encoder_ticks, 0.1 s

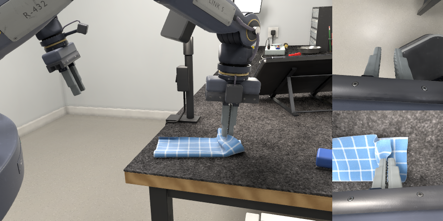R joints 2 58 6 61 -24 68 -47, 604 -201 40, -8 4 -100, 85 -51 -9, 2. L joints -22 10 -1 137 -45 29 22, 346 133 113, 30 -8 -95, -55 -83 -11, 21. Torso joints 429. Camera 202 -730 297, 41 86 -30, 89 -44 -5
2076,2703,2113,2740,1775,2827,1510,2,1800,2163,2034,3601,1539,2377,2298,21,429

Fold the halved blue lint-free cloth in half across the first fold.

2079,2710,2114,2730,1776,2832,1505,4,1800,2163,2034,3601,1539,2377,2298,21,429
